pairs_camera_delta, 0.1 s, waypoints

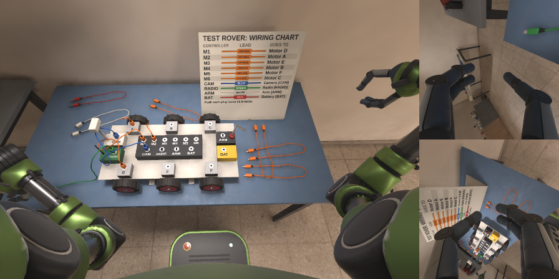R 489 -145 636, -24 11 96, 42 91 0, 24, tips 0 -22 145, 12 20 147, -12 20 146. L -707 197 679, -82 47 32, 54 46 71, 50, tips 0 34 146, 12 -33 147, -12 -33 147. Base. Head -1 60. Camera 1647, 0 -50 -87

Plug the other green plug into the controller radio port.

R: position x=+1 y=+0 z=+1 rotation rx=-0.4 ry=-0.1 rz=+0.0 grip=+1 thumb thumb_x=+0 thumb_y=+0 thumb_z=+0 index index_x=+0 index_y=+0 index_z=+0 middle middle_x=+0 middle_y=+0 middle_z=+0 | L: position x=-9 y=-9 z=+22 rotation rx=+22.1 ry=-9.8 rz=-11.3 grip=+1 thumb thumb_x=+0 thumb_y=+0 thumb_z=+0 index index_x=+0 index_y=+0 index_z=+0 middle middle_x=+0 middle_y=+0 middle_z=+0 | base forward=+0 left=+0 turn_left=+0.0 | head pan=-0.2 tilt=+0.0
